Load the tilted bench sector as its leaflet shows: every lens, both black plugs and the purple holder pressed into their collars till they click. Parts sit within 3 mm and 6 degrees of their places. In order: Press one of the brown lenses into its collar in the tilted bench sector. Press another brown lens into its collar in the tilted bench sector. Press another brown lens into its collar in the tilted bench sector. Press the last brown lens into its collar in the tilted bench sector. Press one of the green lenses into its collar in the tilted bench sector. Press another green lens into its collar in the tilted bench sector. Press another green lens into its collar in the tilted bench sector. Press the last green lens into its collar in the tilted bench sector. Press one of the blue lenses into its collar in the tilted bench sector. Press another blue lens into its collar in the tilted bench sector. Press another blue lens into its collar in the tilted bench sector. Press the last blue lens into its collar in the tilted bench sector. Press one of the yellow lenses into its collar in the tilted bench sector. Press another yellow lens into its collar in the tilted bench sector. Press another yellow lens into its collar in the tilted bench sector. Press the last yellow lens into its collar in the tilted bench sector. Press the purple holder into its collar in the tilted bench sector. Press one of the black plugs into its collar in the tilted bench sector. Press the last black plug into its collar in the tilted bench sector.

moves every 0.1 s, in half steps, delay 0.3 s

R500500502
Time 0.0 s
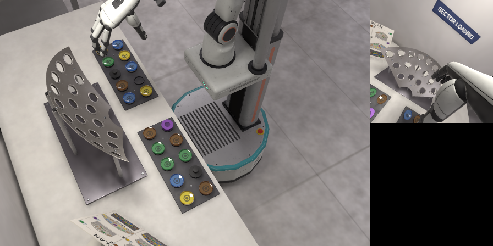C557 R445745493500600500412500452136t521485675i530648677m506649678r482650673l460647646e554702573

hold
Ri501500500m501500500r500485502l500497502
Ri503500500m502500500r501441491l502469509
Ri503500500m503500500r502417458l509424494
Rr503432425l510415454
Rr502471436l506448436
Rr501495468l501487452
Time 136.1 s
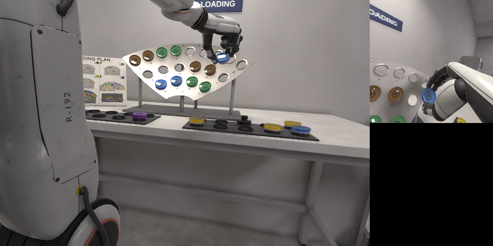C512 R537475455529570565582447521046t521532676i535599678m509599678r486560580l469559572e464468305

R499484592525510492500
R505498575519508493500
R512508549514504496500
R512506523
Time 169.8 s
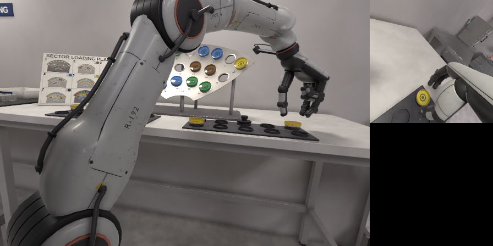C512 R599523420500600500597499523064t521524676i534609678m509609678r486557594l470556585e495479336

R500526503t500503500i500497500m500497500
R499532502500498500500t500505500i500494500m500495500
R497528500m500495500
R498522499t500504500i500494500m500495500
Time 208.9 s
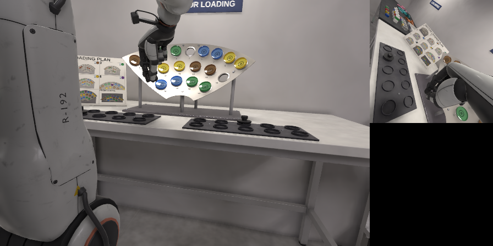C512 R471500440503595530443477579000t522565675i534575678m506569676r486561580l469560572e463468301

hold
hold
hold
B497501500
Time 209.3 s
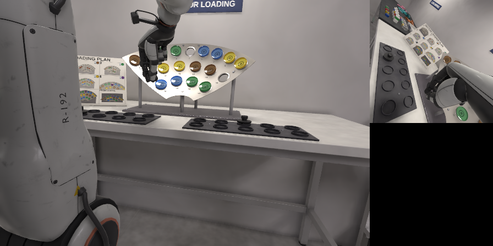C512 R471500440503595530443477579000t522565675i534575678m506569676r486561580l469560572e463468301

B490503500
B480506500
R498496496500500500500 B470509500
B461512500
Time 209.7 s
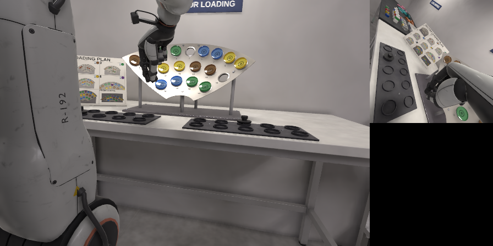C512 R471501440503595530443477579000t522565675i534575678m506569676r486561580l469560572e463468301

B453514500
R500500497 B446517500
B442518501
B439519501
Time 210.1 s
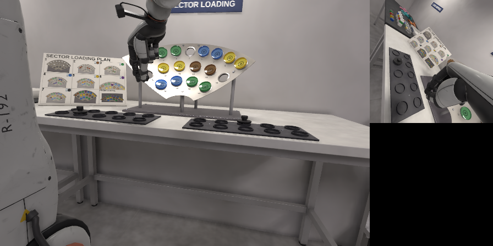C512 R464500427502596529443477579000t522565675i534575678m506569676r486561580l469560572e457468290

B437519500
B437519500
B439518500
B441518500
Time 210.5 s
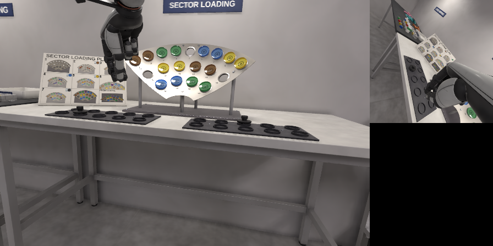C512 R450501402503596530443477579000t522565675i534575678m506569676r486561580l469560572e444468267

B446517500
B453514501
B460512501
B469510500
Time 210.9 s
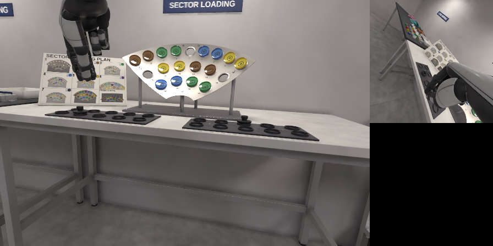C512 R436500375503595530443477579000t522565675i534575678m506569676r486561580l469560572e428468236

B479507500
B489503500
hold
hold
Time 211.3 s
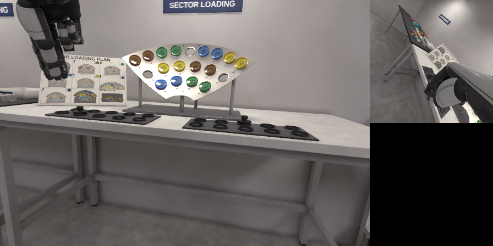C512 R428500362503595530443477579000t522565675i534575678m506569676r486561580l469560572e421468223

hold
hold
hold
hold
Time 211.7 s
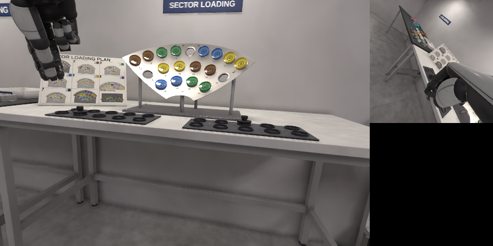C512 R428500362503595530443477579000t522565675i534575678m506569676r486561580l469560572e420468223

R512504486494498501500t503525488i497487494m501490494r500499501
R524512471489498501500t501500497i500508500m502508499r499500504l500500503
R538520454482496500500t500472502i501520501m501526502r500495508l502496507
R549526442473494501500t499463503i501525501m501530503r500498507l502495508
R552530437470494501500t498466503i499520500m501523502l501498508
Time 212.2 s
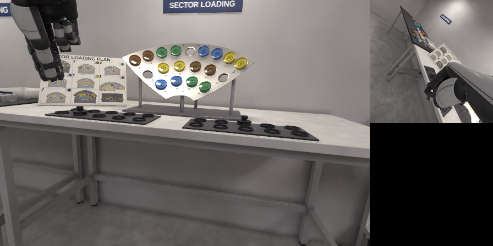C512 R430501360502596527443479579000t522565675i534575678m507570676r486561580l469560573e420468223

R551530438472494503500i499514499m501515500r500500503l500500505
R541522451476496501500r500500503l500500502
R530514467482498500500t500498500i500504500r500500503l500500501
R514508483r500500503
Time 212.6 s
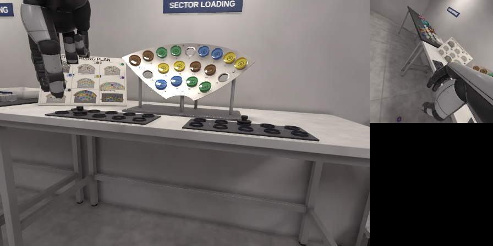C512 R440507347500599511440492579051t521529677i534601678m508601678r486558588l470555582e421468225

hold
Rr500499502
R501498498498498499500
hold
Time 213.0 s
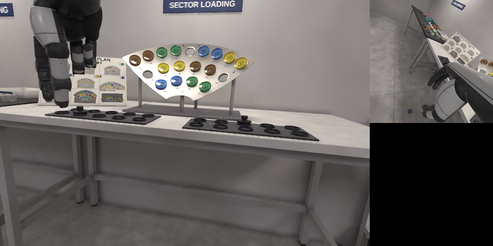C512 R445510340500600501439499579061t521525677i534607678m509607678r486558592l469555584e422468227

hold
R500500500
R500506500
R501516498e500516500
R500526497e500532500
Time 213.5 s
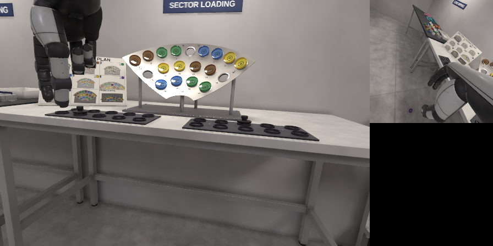C512 R445510340500600500438500578061t521525677i534607678m509607678r486557594l469556584e422468228

R498536499e500542500
R500542500e500542500
R501552498e498542499
R501552498e498542499
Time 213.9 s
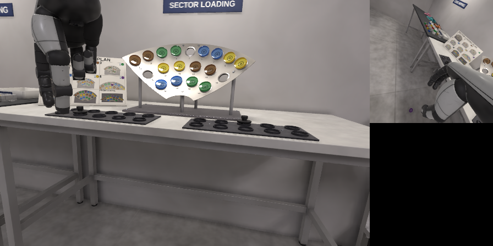C512 R445514340500600500438500578061t521525677i534607678m509607678r486557594l469556584e422471228

R498544499e500542500
R500538500e500542500
R501540498e500542500
R501540498e500540500
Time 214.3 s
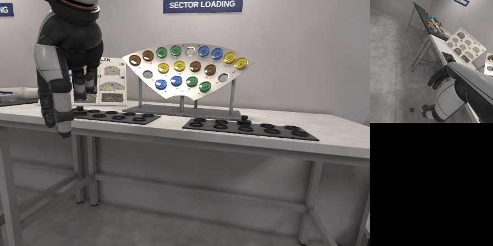C512 R445526340500600500438500578061t521525677i534607678m509607678r486557594l469556584e422482228

R500538497e500540500
R498538499e500540500
R500540500e500542500
R500540500e502542501
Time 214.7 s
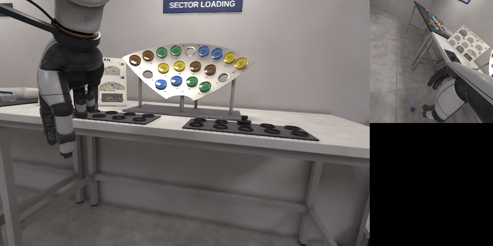C512 R445535340500600500438500578061t521525677i534607678m509607678r486557594l469556584e422492228

R501538498e502542501
R501540498e500542500
R501542498e500542500
R498540499e500540500
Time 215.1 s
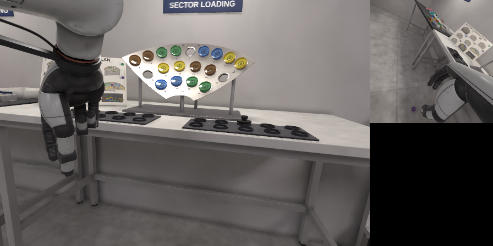C512 R445543340500600500438500578061t521525677i534607678m509607678r486557594l469556584e422498228

R498538499e500540500
R500536500e502540501
R501528498e502540504
R501516498e500530503
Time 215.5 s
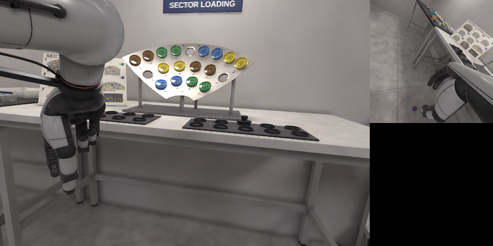C512 R445552340500600500438500578061t521525677i534607678m509607678r486557594l469556584e422508228

hold
R500500500
hold
hold
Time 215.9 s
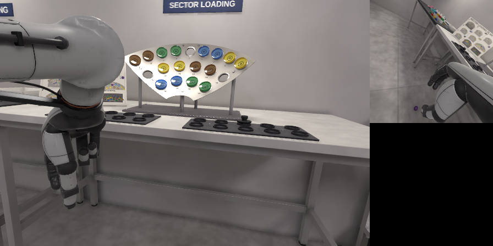C512 R445559340500600500438500578061t521525677i534607678m509607678r486557594l469556584e422516228

hold
R501528498
R501558498
R500586500
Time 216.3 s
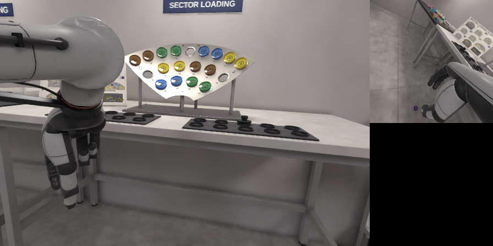C512 R445559340500600500438500578061t521525677i534607678m509607678r486557594l469556584e422516228

R500600500
R500608500
R500608500
R500610503
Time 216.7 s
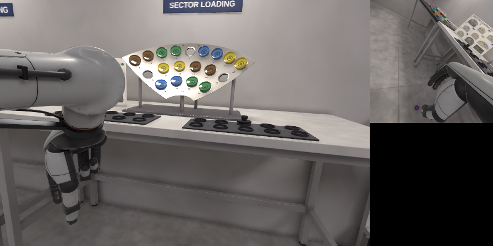C512 R445573340500600500438500578061t521525677i534607678m509607678r486557594l469556584e421516227

R502610504
R502610504
R501608506
R501608508
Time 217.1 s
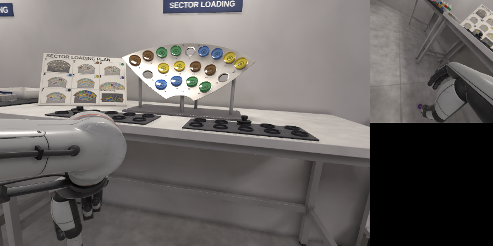C512 R445594341500600500438500578061t521525677i534607678m509607678r486557594l469556584e422516228

R502608510
R502610510
R504610511
R504608514
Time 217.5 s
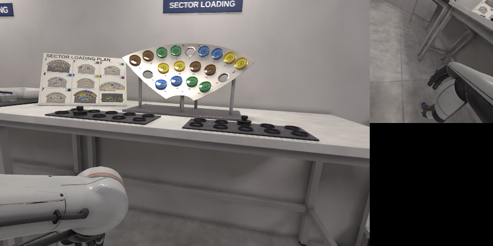C512 R445618342500600499438500578061t521525677i534607678m509607678r486557594l469556584e426516235

R504606517
R503606521
R506604524503502500500
R507604529
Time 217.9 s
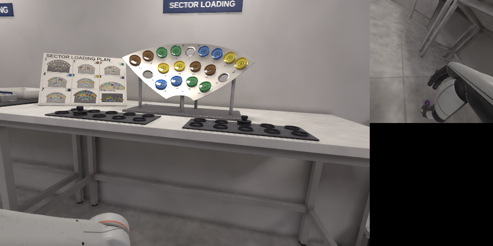C512 R446642345500600499438501578061t521525677i534607678m509607678r486557594l469556584e432519248

R509602533
R509600539
R508596546
R511592553
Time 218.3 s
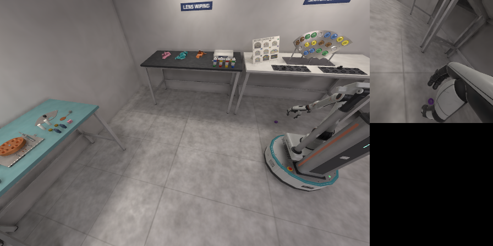C547 R850815558499600499443501582061t521525677i534607678m509607678r486557594l469556584e839675473

R517592558
R518588563
R517586568
R519580571
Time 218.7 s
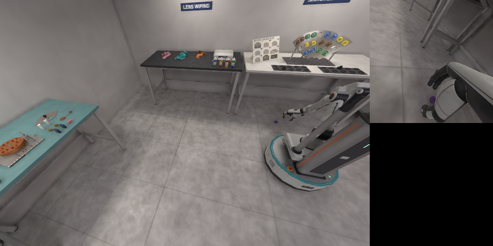C547 R853836567499600498442501582061t521525677i534607678m509607678r486557594l469556584e848689490

R521576575
R520572580
R522568581504500498500
R522564584
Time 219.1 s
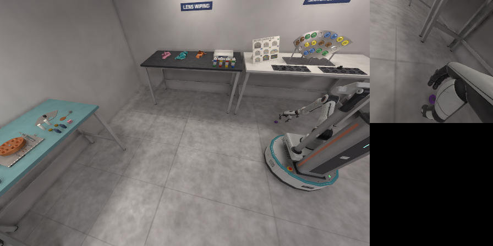C547 R857858584499600498442501582061t521525677i534607678m509607678r486557594l469556584e854713507

R521558583
R516544569
R515530551
R510514530
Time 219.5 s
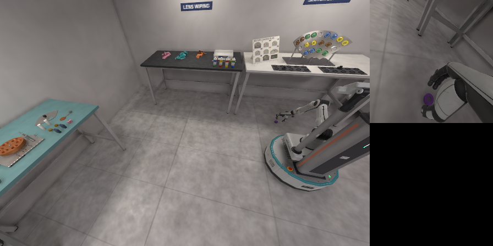C547 R862873601499600497442502582061t521525677i534607678m509607678r486557594l469556584e856737515

hold
hold
hold
hold
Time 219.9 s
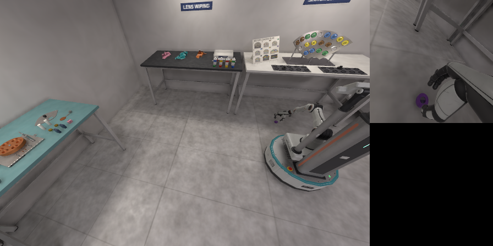C547 R864879609500600498442501582061t521525677i534607678m509607678r486557594l469556584e856746516

hold
hold
R500496503
hold
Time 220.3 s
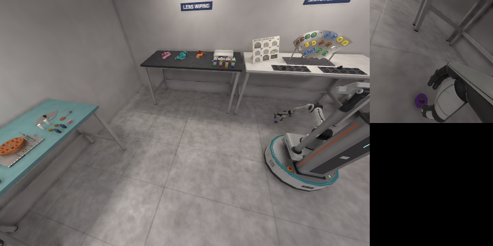C547 R864879610500600500442500582061t521525677i534607678m509607678r486557594l469556584e856746516

R500498500
hold
hold
R503510500
R504522501
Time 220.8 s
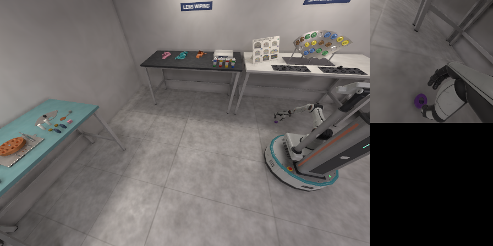C547 R864879610500600500442500582061t521525677i534607678m509607678r486557594l469556584e856746516

R504530498
R504526498
R503514500
hold
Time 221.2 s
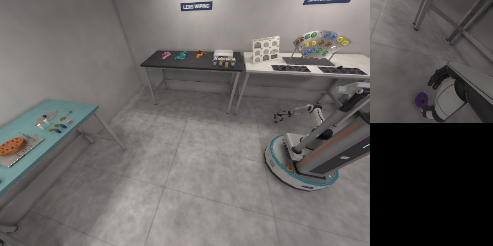C547 R865883610500600499442500582061t521525677i534607678m509607678r486557594l469556584e856749517

R500498500
hold
hold
hold
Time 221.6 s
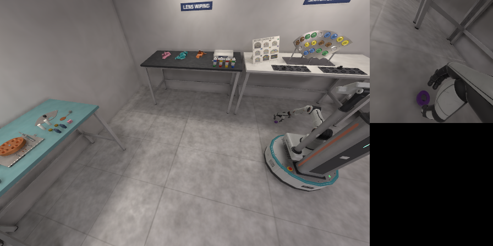C547 R866885610500600500442500582061t521525677i534607678m509607678r486557594l469556584e856753516

R500514500
R500532500t500503500i500498500m500498500
R498538499t500506500i500495500m500495500
R500528500
R500518500t500505500i500496500m500495500
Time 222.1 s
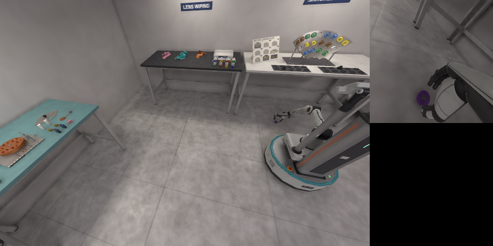C547 R866888610500600500442500582061t521525677i534607678m509607678r486557594l469556584e856756516

R500512500t500504500i500496500m500495500
R500506500t500504500i500496500m500495500
Rt500499500i500496500m500495500
Rt501507498i500498499m500498499
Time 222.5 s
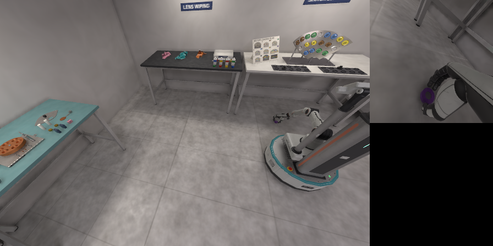C547 R865894610500600499442500582050t521531677i533602678m509602678r486557594l469556584e856761516

Rt502522495i499491498m500492497r500501496l501500497
Rt503536489i498485496m500486494r500500496l501501496
Rt503538488i498482496m500483494r500500496
Rt503537488i498481495r500500496l501501496
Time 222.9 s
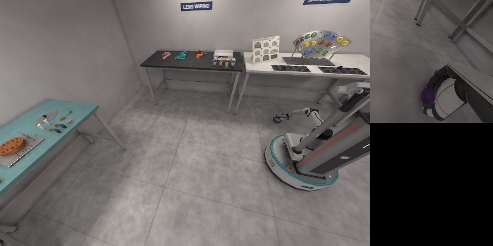C547 R865895610500600500442500582044t521534676i534599678m509598677r486557593l470556583e856762516

Rm499482494r500500496
R500494500r500501496l501501497
R500474497r500501496l500501497
R501450496
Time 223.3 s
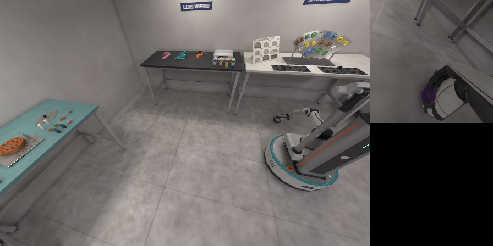C547 R865895610500600500442500582041t521536676i534599678m509598677r486557587l470557578e856762516

R498422489r499501496l500501497
R492406474
R487398458
R483404442t505536489m500485494r500502498l500501498
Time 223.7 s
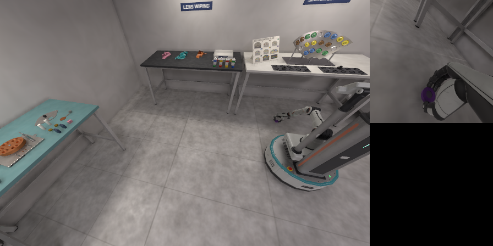C547 R865888609500600500443500582041t521536676i534599678m508598677r486558583l470558575e856756516

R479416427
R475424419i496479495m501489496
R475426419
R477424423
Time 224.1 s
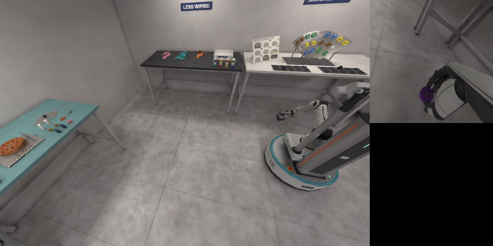C547 R863867599501600501443499582039t520537676i535600678m508593676r486560580l469559572e856730513

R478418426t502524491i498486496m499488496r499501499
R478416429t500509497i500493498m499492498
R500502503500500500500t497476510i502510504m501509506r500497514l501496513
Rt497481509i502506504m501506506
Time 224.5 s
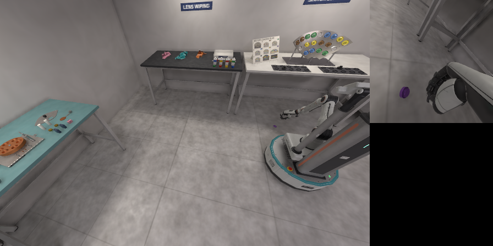C547 R858851582501600502443499582000t525567667i532582674m509582672r486560580l469560572e853707503

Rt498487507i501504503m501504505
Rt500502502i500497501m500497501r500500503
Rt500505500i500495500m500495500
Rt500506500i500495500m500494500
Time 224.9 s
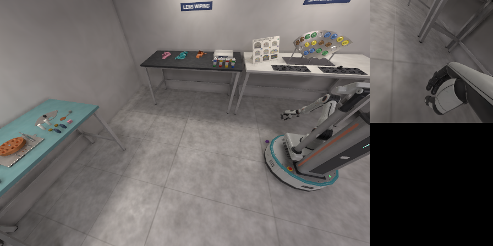C547 R857849581501600502443499582016t521550676i534588678m509585678r486557593l470556584e852702501

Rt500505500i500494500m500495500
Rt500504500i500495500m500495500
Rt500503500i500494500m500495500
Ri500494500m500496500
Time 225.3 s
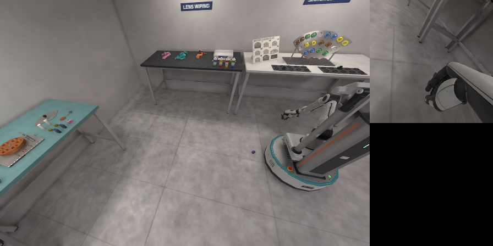C547 R857849581501600502443499582003t522557677i534582678m509579678r486557594l470556585e852702500

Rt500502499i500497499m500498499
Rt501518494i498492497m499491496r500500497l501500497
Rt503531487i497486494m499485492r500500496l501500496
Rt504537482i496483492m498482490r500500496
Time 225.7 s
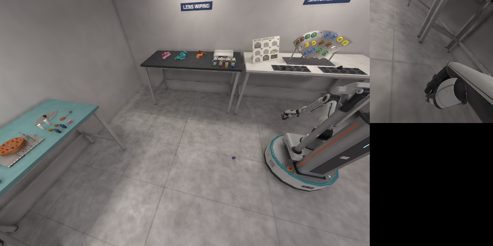C547 R857849581501600502443499582000t522559677i534576679m509574678r486557594l470556585e852702500

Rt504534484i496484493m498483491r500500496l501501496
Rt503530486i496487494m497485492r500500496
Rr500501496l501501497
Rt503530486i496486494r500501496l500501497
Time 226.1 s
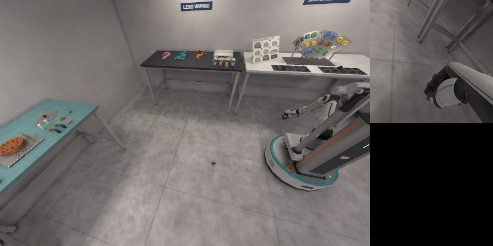C547 R857849581501600502443499582000t523563676i534574677m511573677r486557589l470556580e852702500

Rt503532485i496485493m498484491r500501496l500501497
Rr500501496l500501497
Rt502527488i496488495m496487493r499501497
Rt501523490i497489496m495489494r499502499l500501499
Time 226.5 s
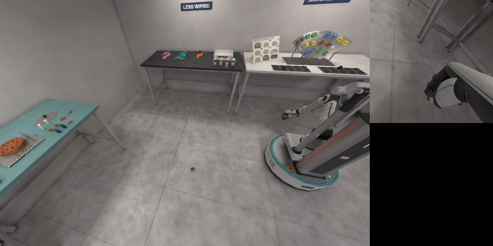C547 R857849581501600502443499582000t522563676i534574677m510573677r486558584l470557576e852702500

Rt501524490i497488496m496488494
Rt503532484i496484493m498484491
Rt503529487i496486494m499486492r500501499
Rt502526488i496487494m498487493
